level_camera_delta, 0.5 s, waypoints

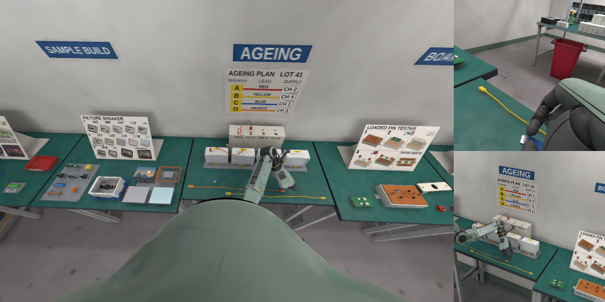R 370 841 363, 44 89 12, 30 -1 -96, 0, tips 21 43 130, 24 70 132, 8 54 75, -14 52 67. Base. Camera 1676, 0 82 58, 100 0 0

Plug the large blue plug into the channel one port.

R520532502500536501501t502511495i501492496m500500500r500500500
